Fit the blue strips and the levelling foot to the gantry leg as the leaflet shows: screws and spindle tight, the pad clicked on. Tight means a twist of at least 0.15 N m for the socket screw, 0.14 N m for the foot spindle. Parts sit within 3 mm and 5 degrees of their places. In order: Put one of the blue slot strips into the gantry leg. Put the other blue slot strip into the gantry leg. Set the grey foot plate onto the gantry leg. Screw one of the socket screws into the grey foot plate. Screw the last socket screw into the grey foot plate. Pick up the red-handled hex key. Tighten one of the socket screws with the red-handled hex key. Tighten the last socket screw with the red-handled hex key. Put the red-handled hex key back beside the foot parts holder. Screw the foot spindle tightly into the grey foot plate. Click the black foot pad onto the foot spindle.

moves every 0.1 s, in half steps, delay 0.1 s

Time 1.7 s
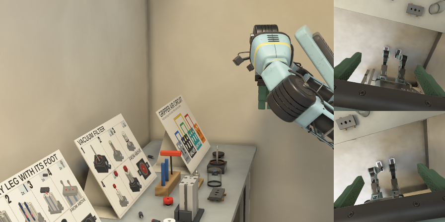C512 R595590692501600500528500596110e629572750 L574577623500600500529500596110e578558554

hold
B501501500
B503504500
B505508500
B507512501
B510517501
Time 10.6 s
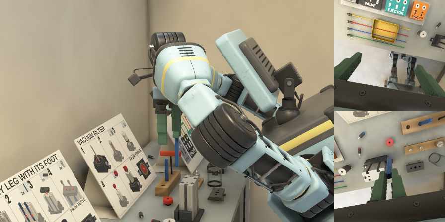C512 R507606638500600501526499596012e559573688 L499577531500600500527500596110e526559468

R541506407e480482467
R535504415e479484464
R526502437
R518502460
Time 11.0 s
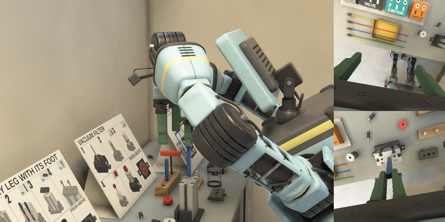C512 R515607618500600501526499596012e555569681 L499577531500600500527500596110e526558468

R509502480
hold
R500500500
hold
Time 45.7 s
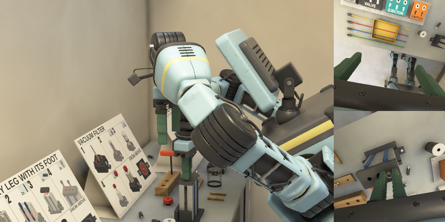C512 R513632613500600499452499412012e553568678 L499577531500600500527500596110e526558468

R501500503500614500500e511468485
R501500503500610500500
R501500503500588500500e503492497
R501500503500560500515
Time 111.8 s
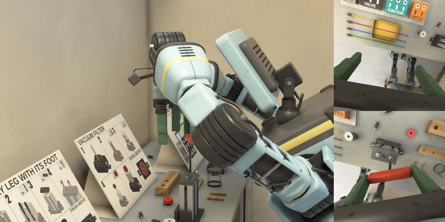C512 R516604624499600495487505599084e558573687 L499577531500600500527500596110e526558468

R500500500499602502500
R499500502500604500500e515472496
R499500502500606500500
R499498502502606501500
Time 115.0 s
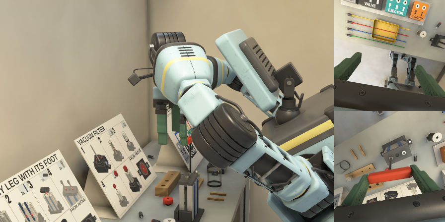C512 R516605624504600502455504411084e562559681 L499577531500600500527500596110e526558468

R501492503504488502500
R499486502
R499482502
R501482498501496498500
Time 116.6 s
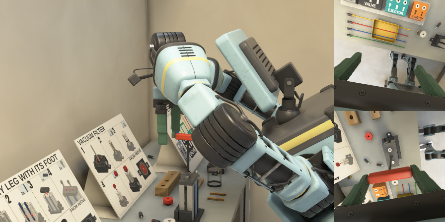C512 R514601618496600503598505483084e554569680 L499577531500600500527500596110e526558468

R497500488500396500500e498502499
R498500490500396500500e495506498
R498500490500396500500
R498500490500398500500
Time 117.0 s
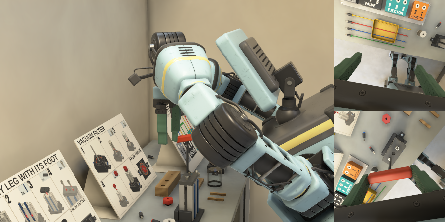C512 R513601615495600498581505559084e552571679 L500577531500600500527500596110e526558468

R497502492502398501500e493506495
R499500493503402499500e500494496
R500498496502422501500e502490496
R499500497500444500500e503488497
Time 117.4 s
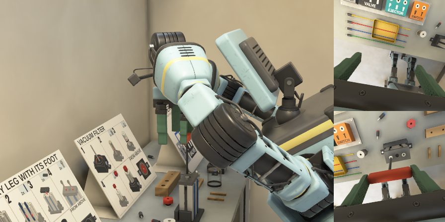C512 R513601614497600496519505598084e550573678 L499577531500600500527500596110e526558468

R499500497500468500500
hold
hold
hold
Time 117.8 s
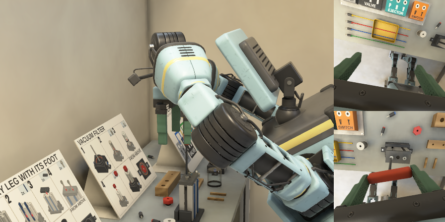C512 R513601613498600495499505600084e551572678 L499577531500600500527500596110e526558468

R501504503500498500500
R503508503
R503510503500498500500
R502510501
R500510500
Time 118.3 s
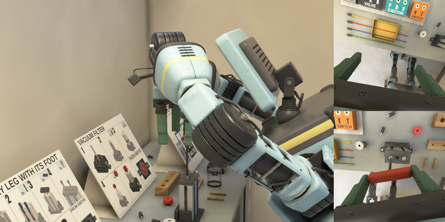C512 R513603614498600495498505600084e551573679 L499577531500600500527500596110e526558468

R500510500
hold
hold
hold
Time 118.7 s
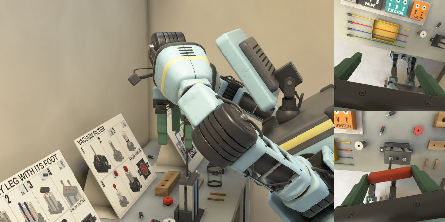C512 R513604614498600495497505600084e551574679 L499577531500600500527500596110e526558468

R500500500500520500500
R500500500500544500500
R500500500499570502500
R499500502499592502500e515472500
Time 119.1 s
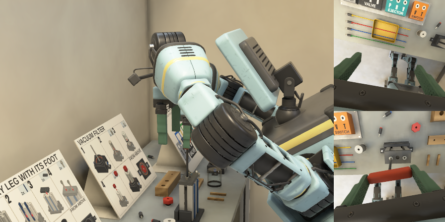C512 R513605614497600495514505599084e551573679 L499577531500600500527500596110e526558468

R499500502500602500500
R499500502500604500500
R499500502502606501500e513468490
R499500502502606501500
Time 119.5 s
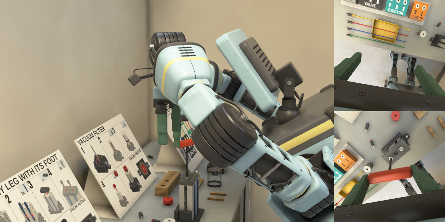C512 R513605614495600498578505563084e554568679 L500577531500600500527500596110e526558468

R499500502501604503500
R499500502501604503500e513466486
R498500504502606501500
R498500504502606501500
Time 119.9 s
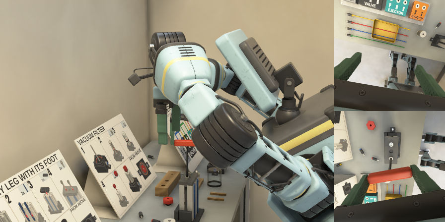C512 R513605614495600502599505488084e557561676 L500577531500600500527500596110e526558468

R499500502502602501500e512470483
R499500502502600501500e506478485
R501500503504602502500e500492489
R500500504504604502500
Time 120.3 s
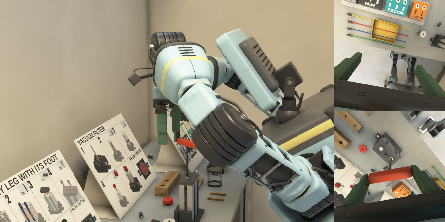C512 R513605614499600504561504421084e558556673 L500577531500600500527500596110e526558468

R500500504502604501500e498498495
R500500504504600502500
R500500504504578502500e495502496
R499500502504554500500e488518503
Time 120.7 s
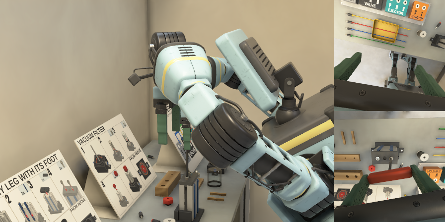C512 R513605614503600503486504401084e558555672 L499577531500600500527500596110e526558468

R498500504504540500500e485522504
R500500504503538499500
R500500504502538501500
R500500504504538500500
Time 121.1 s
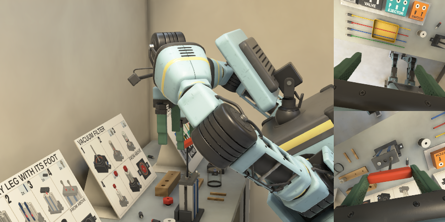C512 R513605614505600502452504412084e556558673 L499577531500600500527500596110e526558468

R501500503504538500500
R501500503504536500500e495508502
R500500504504524500500
hold
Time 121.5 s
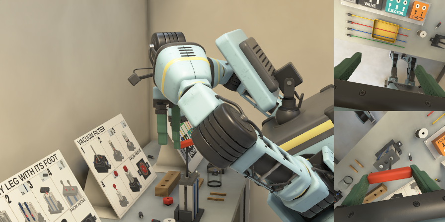C512 R513605613505600501430504428084e557558673 L499577531500600500527500596110e526558468

hold
R501500503504494500500
R501498503503486499500
R503494503503488499500
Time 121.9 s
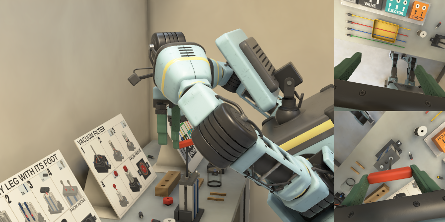C512 R513605613505600501429504430084e556559674 L499577531500600500527500596110e526558468

R503486503503494499500
R501472507
R499462513503496499500
R493470541500488500500
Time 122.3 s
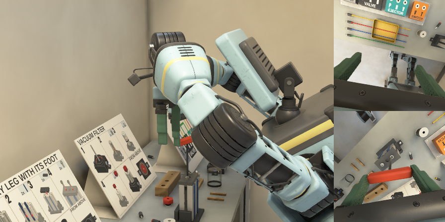C512 R513601615505600502433505426084e556558673 L499577531500600500527500596110e526558468

R489486574500474500500
R487496593500458500500
R488500597500446500500
R485502598502442501500
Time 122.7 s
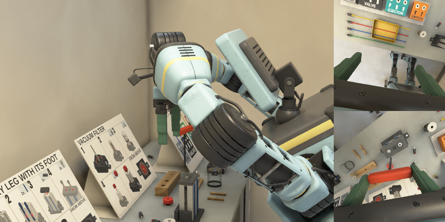C512 R511597628505600503449505414084e560561680 L499577531500600500527500596110e526558468

R486502596502440501500
R486500596503440499500
R487500599501440498500
R488502597501440498500e526520531
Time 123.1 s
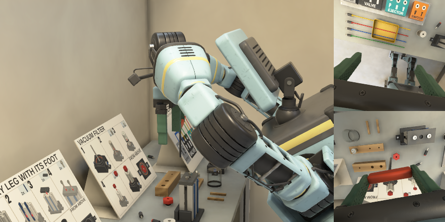C512 R508598650503600505492505401084e565568690 L499577531500600500527500596110e526558468

R486506596502438501500e526518529
R487516595502438501500
R488530591501440498500
R487546584501440498500
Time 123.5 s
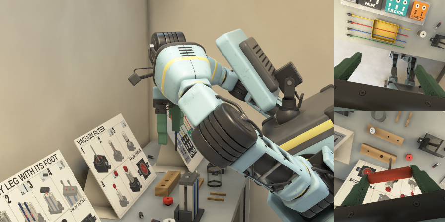C512 R505599669500600506532505405084e570573697 L500577531500600500527500596110e526558468

R488558576502438501500
R490570568502438501500
R491576560500438500500
R492572553500440500500
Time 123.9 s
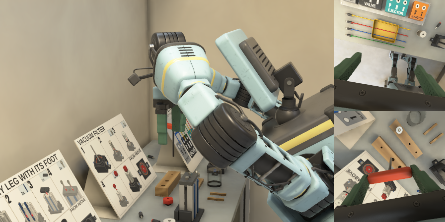C512 R502612689498600506575505434084e574582703 L499577531500600500527500596110e526558468

R493562545500442500500
R494546532500454500500
R497530523502468501500e508510506
R500514511502484501500e507500503
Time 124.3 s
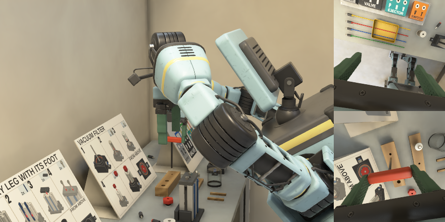C512 R501625698496600504594505467084e577589706 L499577531500600500527500596110e526558468

R501502503500496500500
hold
hold
R498502499
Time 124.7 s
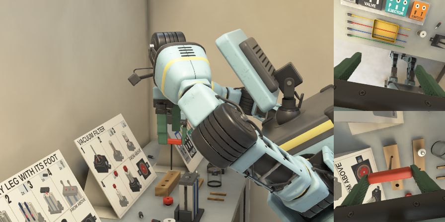C512 R501628700495600504597506477084e578589707 L500577531500600500527500596110e526558468

R500504500
R501508498499500497500
R501512498
R500512500
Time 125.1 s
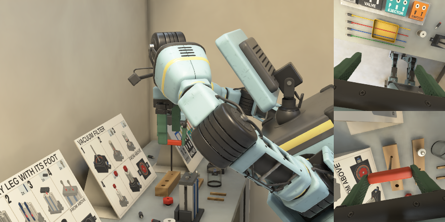C512 R501629700496600503597504477084e577590707 L500577531500600500527500596110e526558468

R502510501
R500510500
R500510500
R500510500
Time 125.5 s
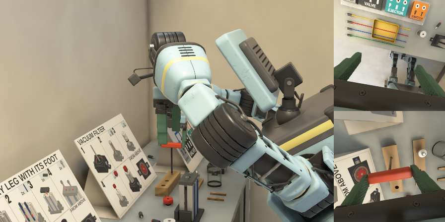C512 R501632700496600503597504477084e577591707 L500577531500600500527500596110e526558468

R500510500
R500510500
R500510500
R500512500
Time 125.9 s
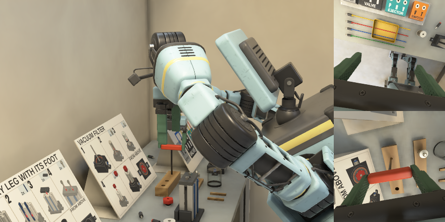C512 R501634700496600503597504477084e578592707 L499577531500600500527500596110e526558468

R501510498
R500510500
R500510500
R500510500
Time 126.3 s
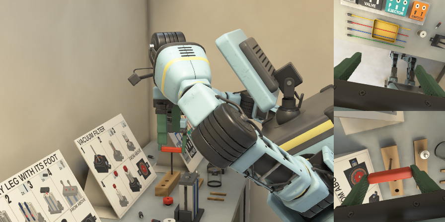C512 R501637700496600503597504477084e578593708 L499577531500600500527500596110e526558468

R500510500
R500510500
R500510500
R500510500
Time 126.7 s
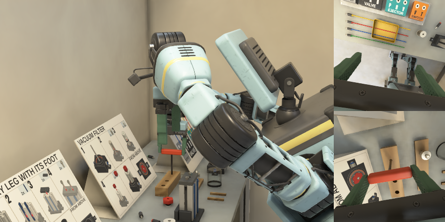C512 R501639700496600503597504477084e578594708 L499577531500600500527500596110e526558468

R500506500
hold
hold
R500500500500500500522
hold
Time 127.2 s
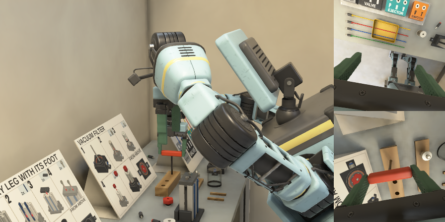C512 R501640700496600503597504477084e578594708 L499577531500600500527500596110e526558468

hold
hold
hold
hold
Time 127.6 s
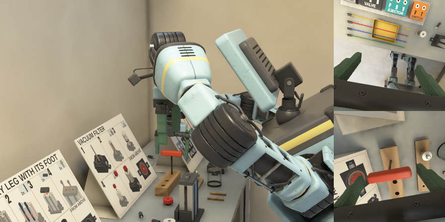C512 R501640700496600503597504477106e578594708 L499577531500600500527500596110e526558468

hold
hold
R500482500499500497500
R503464497495496496500
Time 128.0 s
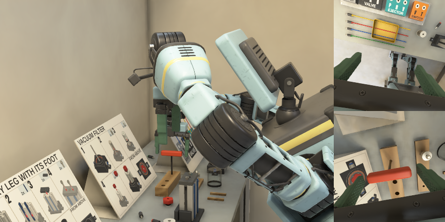C512 R501640700496600503597504477106e578594708 L499577531500600500527500596110e526558468

R523456493495480496500
R545462487498458495460
R564488484500430496460
R574520480499406497460e563512526
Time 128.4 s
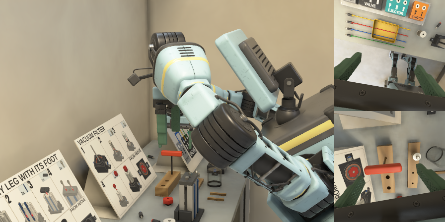C512 R504633699499600501599501488106e581592709 L499577531500600500527500596110e526558468

R569548482499398497460e562520523
R555564485501396498470e554524517
R540570489501396498500e538526513
R525560493499400497500e524520506
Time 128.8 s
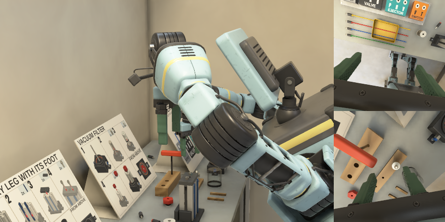C512 R520641695500600501577500564048e594596714 L500577531501600500527500596110e526558468

R517546497499420497500
R511532496500444500500
R505516498500470500500
hold
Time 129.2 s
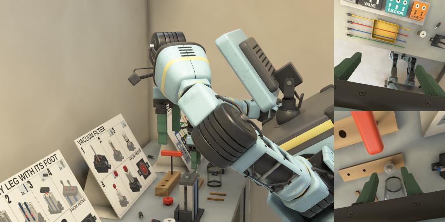C512 R524650694500600500531500595047e598600715 L499577531500600500527500596110e526558468

R500500500
hold
R500502500500500500496
R500514500
R502528501
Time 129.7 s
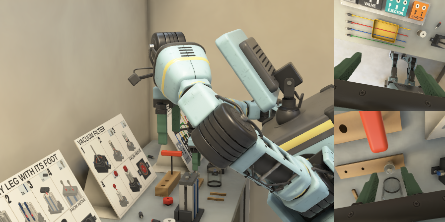C512 R525652694500600500522500597047e598600715 L499577531500600500527500596110e526558468

R503530499
R501526498
R500522500
R500518500
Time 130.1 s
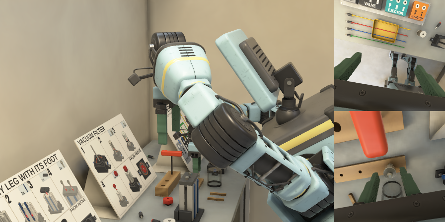C512 R525658693500600500522500597043e598602715 L499577531500600500527500596110e526558468

R500510500
hold
hold
R500500500500500500460
R500500500500500500460
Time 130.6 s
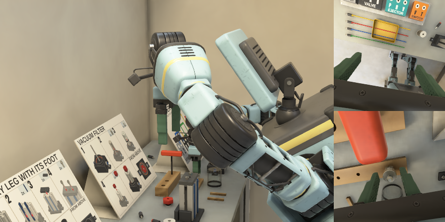C512 R525660693500600500522500597043e598602715 L499577531500600500527500596110e526558468

R500500500500500500460
R500500500500500500473
hold
hold
R500478500
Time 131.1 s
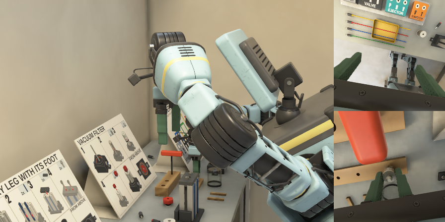C512 R525660693500600500522500597026e598602715 L499577531500600500527500596110e526558468

R500454500
R500432500499494502500
R500416500500488500500
R499406493500480500500e489468495 Le501500498
